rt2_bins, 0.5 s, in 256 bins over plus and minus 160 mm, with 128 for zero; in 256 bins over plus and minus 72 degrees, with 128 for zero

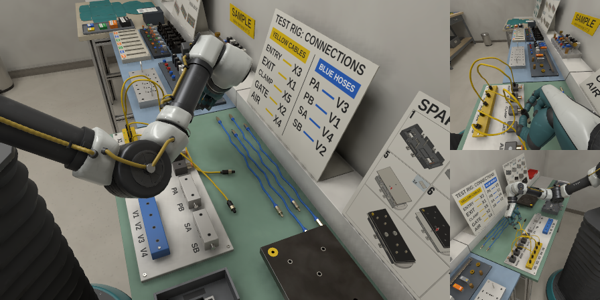R 471 -321 1013, -35 46 -82, 91 37 -18, 2, tips 20 34 107, 18 58 108, 6 45 62, -10 43 56, -22 41 50. Base. Camera -165 -668 1480, 72 27 -64, 35 -94 0

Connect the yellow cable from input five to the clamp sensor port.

0 133 179 76 158 125 133 254 127 128 128 128 128 128 128 128 128 128 128 128 128 128 128 128 128 128
